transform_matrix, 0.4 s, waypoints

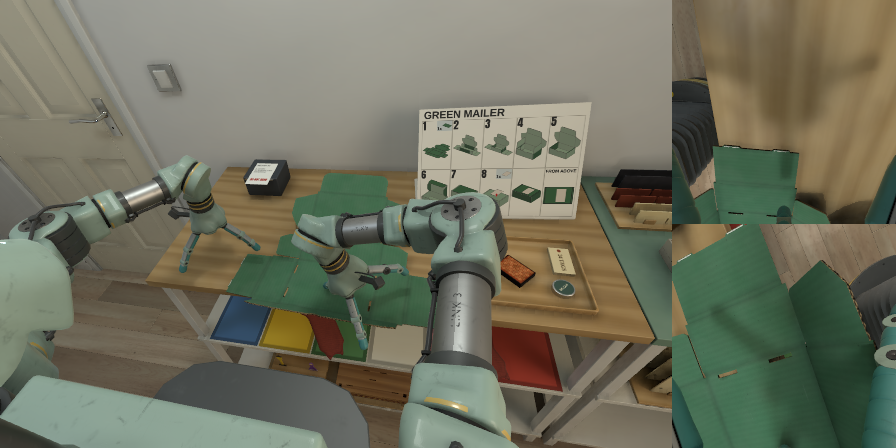R 473 -98 827, 2 -38 -93, -58 75 -32, 142, tips 0 -109 127, 92 53 133, -105 61 117. L 581 325 851, -1 7 -100, 84 54 3, 142, tips 0 108 128, 94 -54 130, -95 -55 129. Base. Camera 38 -189 1506, 69 22 -69, 20 -97 -11
right matrix: -0.816 -0.578 0.018 0.473 -0.541 0.752 -0.377 -0.098 0.205 -0.317 -0.926 0.827; gripper: 0.142; thumb: 0.000 -0.109 0.127; index: 0.092 0.053 0.133; middle: -0.105 0.061 0.117
left matrix: -0.536 0.844 -0.013 0.581 0.842 0.536 0.067 0.325 0.064 0.025 -0.998 0.851; gripper: 0.142; thumb: 0.000 0.108 0.128; index: 0.094 -0.054 0.130; middle: -0.095 -0.055 0.129
base: 0.000 0.000 0.000

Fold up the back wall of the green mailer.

right matrix: -0.802 -0.597 0.000 0.471 -0.545 0.732 -0.409 -0.099 0.244 -0.328 -0.913 0.823; thumb: 0.000 -0.109 0.128; index: 0.096 0.056 0.128; middle: -0.104 0.062 0.114
left matrix: -0.507 0.862 0.000 0.615 0.860 0.506 0.070 0.321 0.060 0.036 -0.998 0.851; thumb: 0.000 0.109 0.127; index: 0.095 -0.056 0.128; middle: -0.096 -0.055 0.128
